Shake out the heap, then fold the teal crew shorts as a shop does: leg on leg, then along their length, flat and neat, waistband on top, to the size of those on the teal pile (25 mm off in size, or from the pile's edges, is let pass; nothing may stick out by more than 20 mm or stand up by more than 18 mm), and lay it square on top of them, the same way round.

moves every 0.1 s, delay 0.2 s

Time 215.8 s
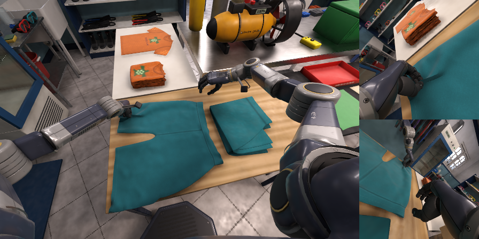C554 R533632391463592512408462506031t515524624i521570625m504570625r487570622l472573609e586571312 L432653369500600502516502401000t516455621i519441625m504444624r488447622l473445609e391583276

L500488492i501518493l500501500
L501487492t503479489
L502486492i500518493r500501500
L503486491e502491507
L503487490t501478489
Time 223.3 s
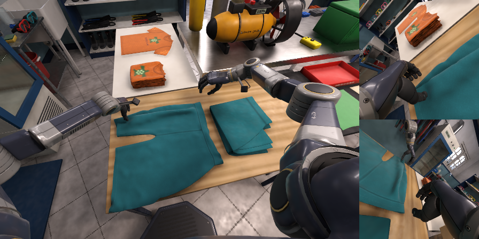C554 R533632391463592512408462506031t515524624i521570625m504570625r487570622l472573609e586571312 L432645366500600501517501401047t515484624i521422625m504422626r487422622l473420610e388578275

L488489508i500499500
L487490509i500499500m500499500l500499500
L486492510
L486494509i500499500r500499500e508494511
L488496507e509495512
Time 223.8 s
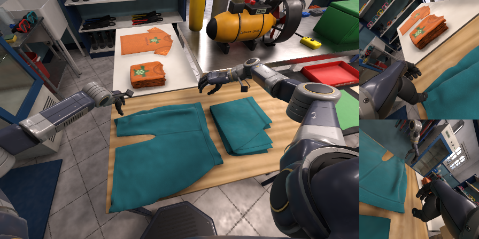C554 R533632391463592512408462506031t515524624i521570625m504570625r487570622l472573609e586571312 L426638371500600500517500401050t515486624i521421625m504421626r487420622l472418610e387575275

L490497505
L494499502
L498500500
hold
hold
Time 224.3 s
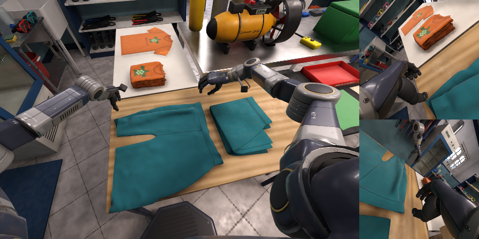C554 R533632391463592512408462506031t515524624i521570625m504570625r487570622l472573609e586571312 L421636375500600500517500401051t515486624i521420625m504420626r487419622l472417610e388573276

L496503496501500500500
L492505494503499501500
L488508492504499501500
L487511491505499501500
L487514491506498501500
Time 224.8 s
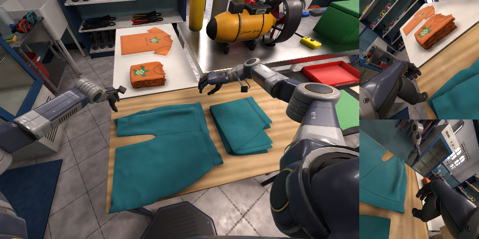C554 R533632391463592512408462506031t515524624i521570625m504570625r487570622l472573609e586571312 L418638374499600503518503402051t515486624i521420625m504420626r487419622l472417610e387574275

L489515492506498501500
L492516494505498501500e504512499
L496517495504498501500e507511504
L498517497503499500500e509511506
L499516498
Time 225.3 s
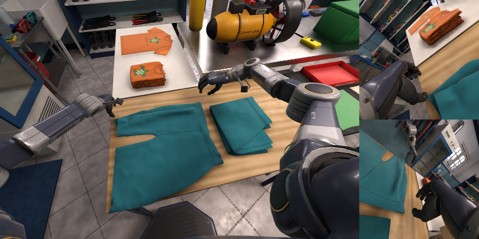C554 R533632391463592512408462506031t515524624i521570625m504570625r487570622l472573609e586571313 L413645372497599513521513403051t515486624i521420625m504420626r487419622l472417610e384580268

L499514498
L500511498
hold
L499502498
hold
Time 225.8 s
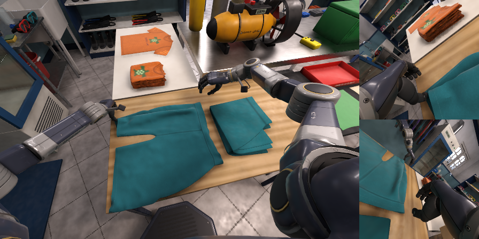C554 R533632391463592512408462506031t515524624i521570625m504570625r487570622l472573609e586571312 L413653372497599515521515403051t515486624i521420625m504420626r487419622l472417610e386585267

hold
hold
Lt500501500
L500501498
L500502498
hold
hold
L499501499
L499502499
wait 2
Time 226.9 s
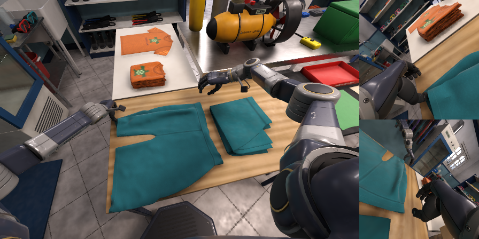C554 R533632391463592512408462506031t515524624i521570625m504570625r487570622l472573609e586571313 L413653372497599515521515403052t515487624i521420625m504420626r487419622l472417610e386586267

L499502501
L498502507t501499501
L498502512
L498502513
L498502513
L498502513t501497500
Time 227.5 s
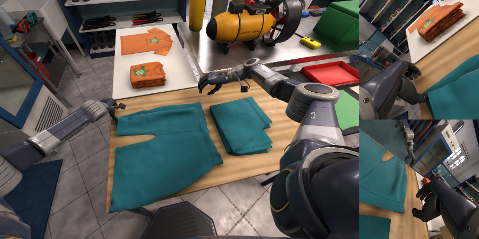C554 R533632391463592512408462506031t515524624i521570626m504570625r487570622l472573609e585571313 L412653375497599514521515403053t515488625i521420625m504420626r487419622l472417610e387585270

L497502513
L497502513
L498502513t501497499
L498502512
L498502512
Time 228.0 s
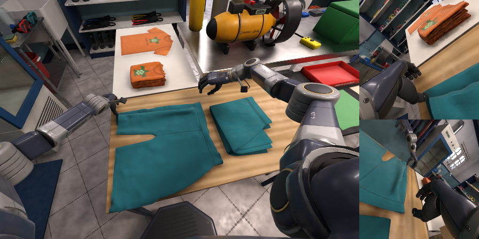C554 R533632391463592512408462506031t515524624i521570625m504570625r487570622l472573609e585571313 L412653383497599514521514403053t515487625i521420625m504420626r487419622l472417610e392584276

L498501512t500498500
L498501512
L498501511t499499500
L499501511
L499501511t499500500
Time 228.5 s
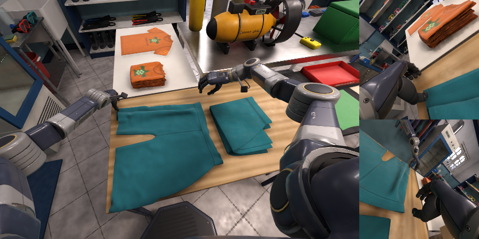C554 R533632391463592512408462506031t515524624i521570625m504570625r487570622l472573609e586571313 L411653390497599514521514403051t516486624i521420625m504420626r487419622l472417610e398583282

L498501511
L498501510
L499501510
L499500509
L500500504500501500500
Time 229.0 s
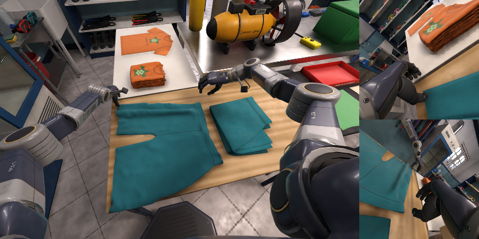C554 R533632391463592512408462506031t515524624i521570625m504570625r487570622l472573609e586571313 L410653398497599514521514403051t515486624i521420625m504420626r487419622l472417610e407583289

L500501498
Lt500500501
hold
hold
hold
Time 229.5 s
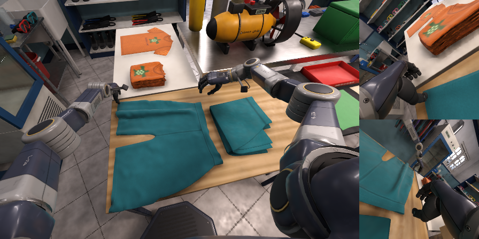C554 R533632391463592512408462506031t515524624i521570625m504570625r487570622l472573609e585571313 L410653403498599513520514403052t515487624i521420625m504420626r487419622l472417610e416583293

R496500499502500501500
R492501502505501501500 Lt501499500
R489502505507501501500
R486503508510501501500
R482503511513502501500
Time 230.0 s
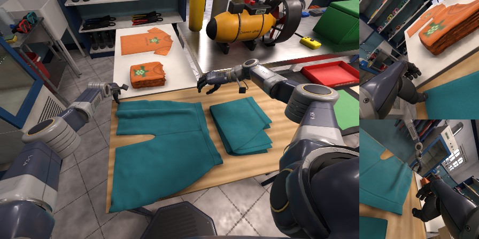C554 R531632392462591515408461505031t515524624i521570625m504570625r487570622l472573609e585572313 L410653403497599513520514403052t515487625i521420625m504420626r487419622l472417610e416583293

R478503514516503501500 L501501493
R477503517518504500500e484511506 Lt500499499
R476503518519505499500e483512507
R476502520520506498500e483513503 Lt501499499
R477502520521508497500e483517503 Lt501499500
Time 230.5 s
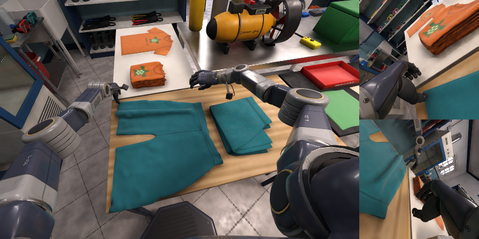C554 R521634403463582543409459498031t515524624i521570625m504570625r487570622l472573609e583576313 L410653403497599513520514403052t515487624i521420625m504420626r487419622l472417610e416583294

R479502519521509496500e483518502
R481503517521511494500e483517502
R484503516520512491500
R487504513517513488500
R491507508515513486500e482519499
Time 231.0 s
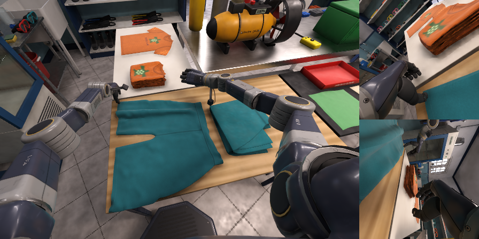C554 R511635416479562576405469500031t515524624i521570625m504570625r487570622l472573609e579582313 L410653403497599513520514403052t515487624i521420625m504420626r487419622l472417610e416583293

R494509503512513485500e482518499
R499508499507515485500 Lt501499501
R504503496501519493500e486517495
R510495494493524506500e489519493 Lt501498501
R516491492487528517500e492518492
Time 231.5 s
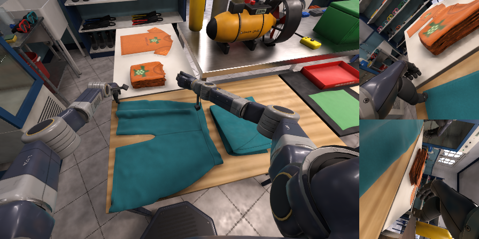C554 R510639421515546587403492521031t515524624i521570626m504570625r487570622l472573609e573591311 L410653403497599513520514403052t515487624i521420625m504420626r487419622l472417610e416583293

R519491488484529522500e493515493
R519493484483527523500e494512493
R517495479482525522500e494511493
R514496476482522520500e494510494
R511497474482519518500e495508495
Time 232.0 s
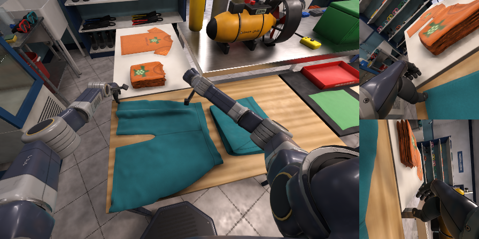C554 R520636414532576557432476570031t515524624i521570625m504570625r487570622l472573609e571601305 L410653403497599513520514403052t515487625i521420625m504420626r487419622l472417610e416583293

R510497473482516516500e495507496
R508496473484514515500e496506496
R506496474485511513500e496504497 Lt501499499
R505495476487509511500e496503498
R503496478489507509500e497502499
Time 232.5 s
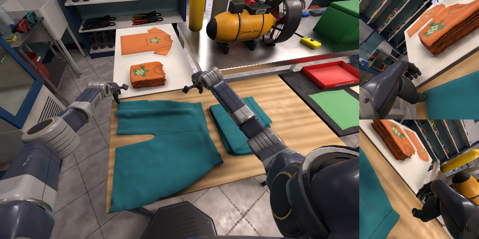C554 R525634398515597520466486593031t515524624i521570625m504570625r487570622l472573609e569608300 L410653403497599513520514403051t515486625i521420625m504420626r487419622l472417610e416583294

R502496482491506507500e498501500
R502497486493504506500e498500502
R501498489495502504500e498499502
R500499493497501502500
R499499497
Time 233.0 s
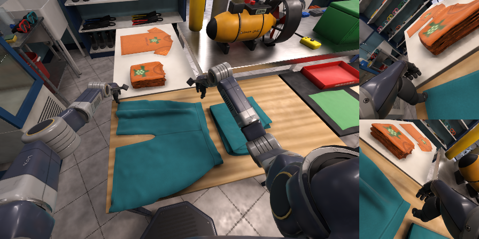C554 R527632388501600502478498597031t515524624i521570625m504570625r487570622l472573609e568611297 L410653403497599513520514403051t515486624i521420625m504420626r487419622l472417610e416583294

hold
Lt501499501
hold
R499501499t500498500i500502500m500502500r500502500l500502500 L501500493t501500501
R499504499 L501497493
R499508498t500496500i500504500m500504500r500504500l500504500 L501493494t501499500r500501500
R499512498500501499500t501496500i500504500m500504500r500504500l500504500 L500488494501499500500
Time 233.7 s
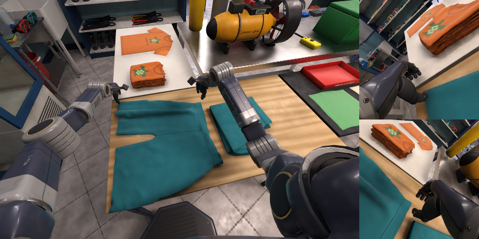C554 R527632387500600500478500598032t515523624i521570626m504570625r487571622l472573609e567611297 L410653403497599514520514403051t515486625i521420625m504420626r487419622l472417610e416583294

R499514498t501496500m500504500r500504500 L501485492t500498500i500501500m500501500r500504500l500503500
R499514497t500496500i500504500m500504500r500504500l500504500 L502488491t499500500r500501500l500501500
R499513497 L503491490499500500500t499499500r500502500l500502500
R500512498 L506495487497501500500t499500500r500499500l500499500
R500510499 L508497484496501499500t500499500m500501500l500500499
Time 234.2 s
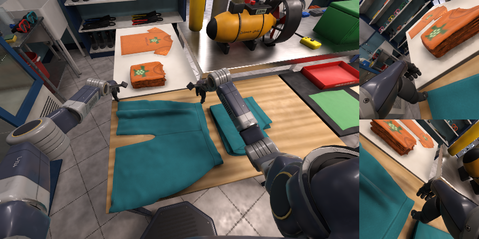C554 R527639387500600500479500598044t515518624i521576626m504577625r487577622l472579610e567613295 L411648402497599514521514403049t516485625i521421625m504421626r487422622l472419610e410581291

R499509499 L511498480496501499500i500501500
R499508498 L512499478496500499500l500501500
R499508498 L512500480495500499500i500501500
R499508498 L510500483495501499500r500501500
R499510498 L507501489496501499500e509497507
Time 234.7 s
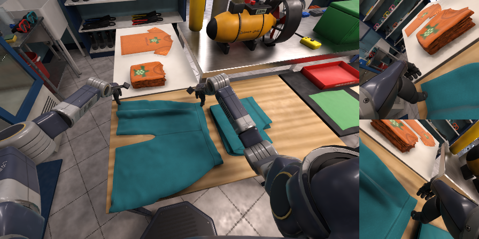C554 R527644387500600500479500598046t515516624i521578626m504578625r487578622l472580610e566615293 L415647395498600507520508402048t515484625i521421625m504422626r487421622l472419609e403580287

R499512498 L502504493
R499513498 L501509496499500499500
R499512498 L500514497
R499511498 L500514497
R499508498 L500511496
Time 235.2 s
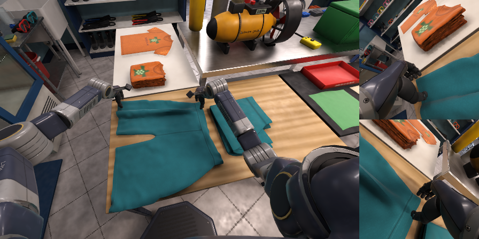C554 R527650387500600500479500598046t515516624i521578626m504578625r487578622l472580610e565616291 L418650390500600501519501402048t515484625i521422625m504422626r487422622l472420609e402579287

R499504498 L500506496
hold
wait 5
R499500497
Lt500501499
hold
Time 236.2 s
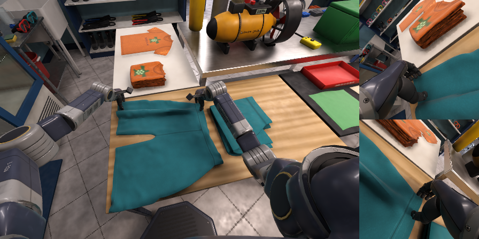C554 R527653387500600500479500598046t515516624i521578626m504578625r487578622l472580610e565617290 L418654390500600501519501402047t515484625i521422625m504422626r487422622l472420609e404582287

hold
L500500496
R499500496 Lt500500501
R499500495 L500499495
R499500496 L500499494
R499500497
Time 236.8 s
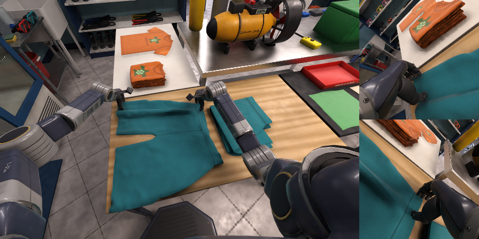C554 R527653386500600500479500598046t515516624i521578626m504578625r487578622l472580610e565618289 L418654390500600501519501402048t515485624i521422625m504422626r487422622l472420609e404582287

hold
R499500498
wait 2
R499501498 L500501497
R499502498 L500502497
R499502498 L500503497
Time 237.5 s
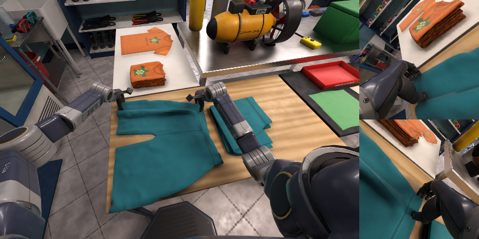C554 R527653385500600500479500598046t515516624i521578626m504578625r487578622l472580610e565618289 L418654389500600501519501402048t515485625i521422625m504422626r487422622l472420609e403582286

R499502498 L500503497
R499502499t500499500 L500503497
R499503499
L500504497
Rt501499501 Lt501499499
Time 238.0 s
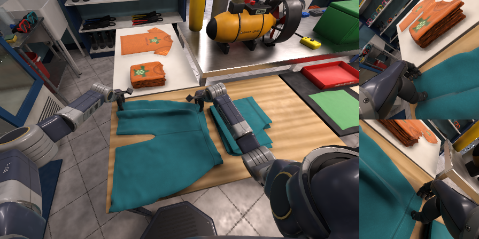C554 R527654386500600500479500598046t515516624i521578626m504578625r487578622l472580610e564618289 L418654390500600501519501402048t515485625i521422625m504422626r487422622l472420609e403582287

hold
hold
Rt500503500i500498500m500499500r500494500l500494500 Lt501497500i500502500m500501500r500506500l500506500
Rt501509499i500495500m500498500 Lt501490499i500505499m500503499
Rt501514498i500492499m500496500 Lt501483498i500508499m500505499
R499503498t501514498i500493499r500497500l501497500 Lt502482497i500509499m500505499
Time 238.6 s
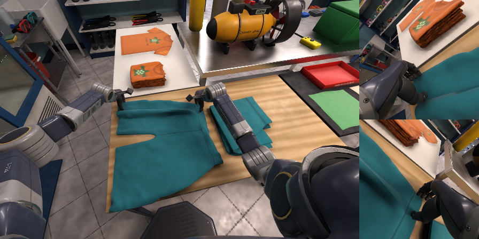C554 R527654386500600500479500598046t515516625i521577626m504577625r487575622l472577610e564618290 L418654390500600501519501402047t515484624i521423625m504422625r487425622l472423609e404582287

Rt501514497i500492498m500495499r500496500l501496500 Lt502481496i499510499m500506499r500502500l500502500
Rt500508498i500495499m500495499r500495500l500495500 L499503497t501489498m500506500r500504500l500504500
Rt500506499i500496500 Li500506499m500506500r500505500l500505500
Rt500502500m500497500r500497500l500497500 Lt499501501i500503500r500506500l500506500
Rt500507499i500495500m500497500r500498500l500498500 L499503496m500503500r500505500l500505500
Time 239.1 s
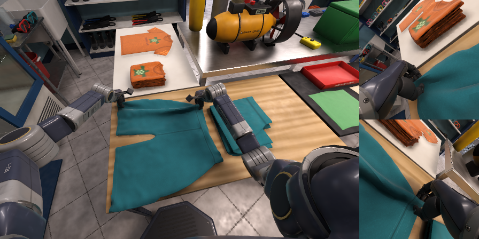C554 R527654386500600500479500598022t516532622i521567624m504571624r487568622l472570610e564618289 L419655390500600502519502402014t517462620i520435624m504431624r487430622l472428609e404582287

Rm500496500r500497500l500497500 Lt499503502m500502501r500504500l500504500
Rt500505499r500497500l500497500 Lt499504502i500500501r500503500l500503500
R499502498t500501500r500496500l500496500 L500504496t499505502i500499501r500503500l500503500
Rm500498501 Lt500502501i500500501m500501501
Rt500499501 L499504495t500502501r500502500l500502500
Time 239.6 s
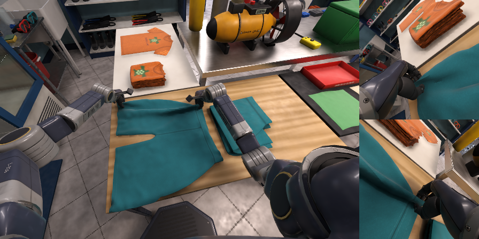C554 R527654386500600500479500598013t516536622i521563624m504566624r487564622l472566610e564618289 L418655390500600502519502402014t516464622i521437624m504435624r487437622l472435609e404583287

R499503499t500504499i500497499m500498500r500499500l500499500 L499504495499500500500t500498500i500502500m500502500r500502500l500502500
Rt501508498i500495499m500497499r500498500l500498500 Lt500495499i500504499m500503500r500502500
Rt501516495i499491498m500495499 Lt501489497i500507498m500505499l500502500
Rt501516494i499491498m500495499 Lt501487496i500508498m500505499r500502500
Rt502518492i499489496m501494498r500498500l500498500 Lt502482492i500511496m501507498l500502500
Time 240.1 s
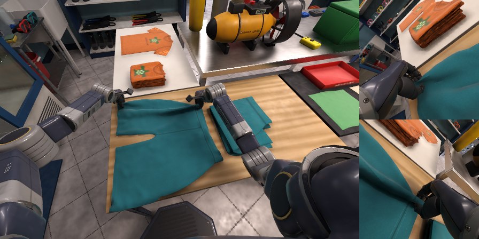C554 R527655386500600500479500598009t516538622i521560624m504563624r487561622l472563610e564618289 L418655390499600502519502402010t516462622i521439624m504437624r487440622l472438609e404583287

R500502498t502518492i500488496m501494498r500498500l500498500 Li500511497r500502500l500502500
Rt502519492r500498500 Lt502483492i499513496m500506498r500502500l500502500
Rt502519491i500487495m500494498r500498500l500498500
Rt502520491i499486495m500493498r500498500 Lt502483492i499514495m500505498r500502500l500502500
R499503498l500498500 Lm501506499r500502500l500502500
Lt502482492r500502500
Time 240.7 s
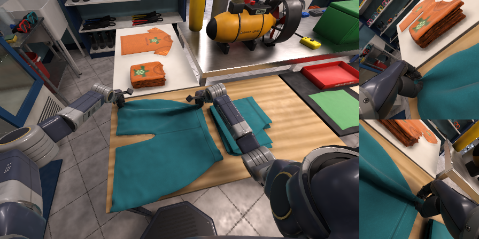C554 R527654386500600501479499598003t517542621i521559624m504560624r487557622l472559610e564618289 L418654390500600502519502402000t516455620i520441624m504443623r487443622l472441609e404583287

Rt502521490i499485495m500493498r500499500 Li500515495m500506498l500502500
Rl501499500 Lt502482491m500507497r500502500
Rr500499500 Lt502481491i499516494l500502500
Ri500484494m501492497r500498500l500498500 Lr500502500
R500503498t502522489
Li499517494
R499503498 Lm500507497
Ll500501500
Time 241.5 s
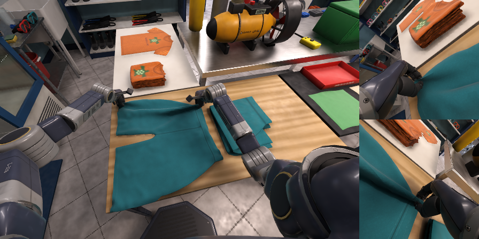C554 R527654386500600501479499598002t517541622i522559625m505559625r487554622l472556610e564618289 L418654390500600502519502402000t516454621i521441625m504443624r487447622l473445609e404583287

Lt502480490i499517493m500508497r500501500
hold
R499501498 L499502496
R499498497 L499496496
R499493496499499500500 L498488496499500500500t503479490i500518493l500501500
R500488496499499500500t501523489 L498480496499501500500r500501500
R501485495 L499474494499501500500m501507497
R501484494 L500471491
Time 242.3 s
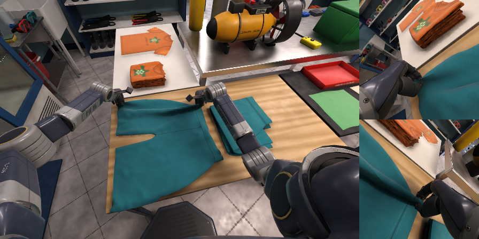C554 R527654385500600500479500598002t518541622i522559625m505559625r487554622l472556610e565618289 L418653389499600501519501402000t516455621i520441625m503445624r487448622l473446609e402581286

R501484493i498484494 L500471489e496486502
R501485492m500492497 L501472488t502479489m501507497e496485502
R501486492501500500500 L502474486501500500500l500501500e495488500
R501487491502500500500i499483494r500499500l500499500 L502475485502500500500e494490498
R501487489502500500500 L502476483503500500500r500501500
